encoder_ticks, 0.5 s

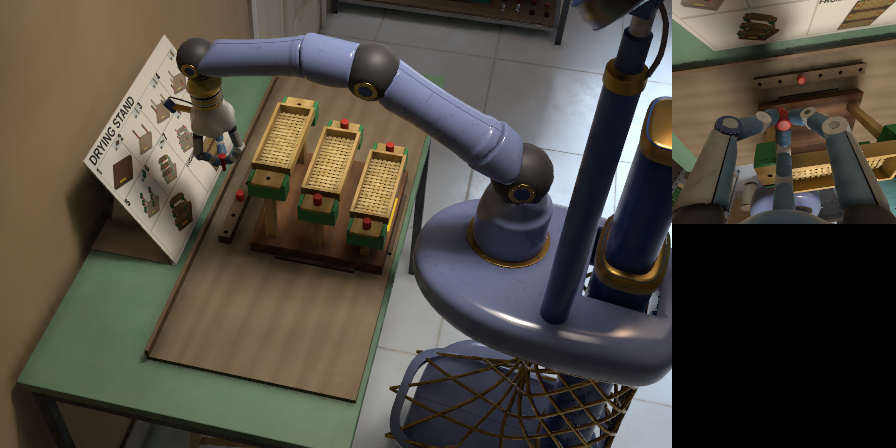R joints -13 49 -12 56 5 79 124, 640 55 207, -6 -8 -100, -50 -86 10, 12, tips 0 -15 146, 12 7 146, -12 7 146. Torso joints 528. Base. Camera -33 1188 1420, 24 -63 -74, -93 -36 0
1900,2606,1907,2686,2107,2948,3453,12,0,-15,146,12,7,146,-12,7,146,528,0,0,2048

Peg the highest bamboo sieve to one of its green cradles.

1880,2425,1940,2820,2063,2972,3262,0,0,-4,141,-2,-1,138,1,-2,138,528,0,0,2048
